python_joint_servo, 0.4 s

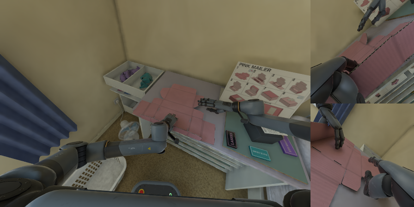R joints 51 81 -92 77 2 44 62, 565 -343 803, 16 25 -95, 48 82 30, 50, tips 28 82 93, 33 143 96, 6 153 101, -22 144 97. L joints 30 29 -73 108 -8 -61 65, 470 -80 765, 20 -9 -98, -87 45 -22, 96, tips 17 13 122, 29 -107 123, 6 -105 125, -18 -107 121. Torso joints 609. Base. Head 3 48. Camera 125 7 1363, 67 3 -74, 5 -100 0
right.servo_j([0.893, 1.409, -1.613, 1.348, 0.035, 0.760, 1.086])
right.gripper.move(0.050)
right.move_thumb(0.028, 0.082, 0.093)
right.move_index(0.033, 0.143, 0.096)
right.move_middle(0.006, 0.153, 0.101)
right.move_ring(-0.022, 0.144, 0.097)
left.servo_j([0.524, 0.501, -1.281, 1.891, -0.138, -1.067, 1.141])
left.gripper.move(0.096)
left.move_thumb(0.017, 0.013, 0.122)
left.move_index(0.029, -0.107, 0.123)
left.move_middle(0.006, -0.105, 0.125)
left.move_ring(-0.018, -0.107, 0.121)
torso.move(0.609)
base.move(0.000, 0.000, 0.000)
head.move(0.052, 0.839)

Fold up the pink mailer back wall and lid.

right.servo_j([0.895, 1.396, -1.617, 1.326, 0.036, 0.772, 1.089])
right.gripper.move(0.049)
right.move_thumb(0.028, 0.082, 0.092)
right.move_middle(0.006, 0.153, 0.102)
left.servo_j([0.549, 0.487, -1.290, 1.856, -0.026, -1.067, 1.096])
left.gripper.move(0.088)
left.move_middle(0.006, -0.097, 0.127)
torso.move(0.608)
head.move(0.055, 0.838)
